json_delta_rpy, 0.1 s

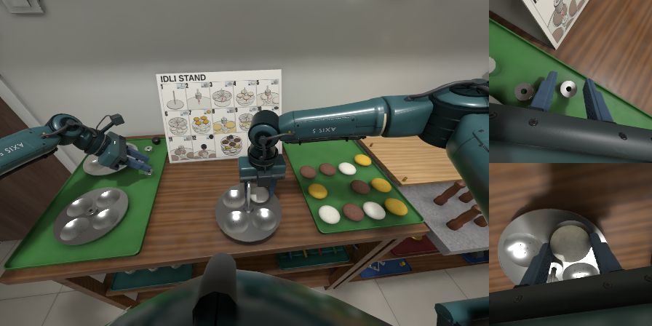R 429 -85 56, 0 0 -100, 0 -100 0, 54. L 581 263 61, 21 -58 -79, -94 -34 0, 39. Base. Camera 111 -9 479, 72 -8 -69, -11 -99 0

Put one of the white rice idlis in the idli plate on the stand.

{"right": {"position": {"x": 0.8, "y": -0.8, "z": -3.3}, "grip": 0.47}}
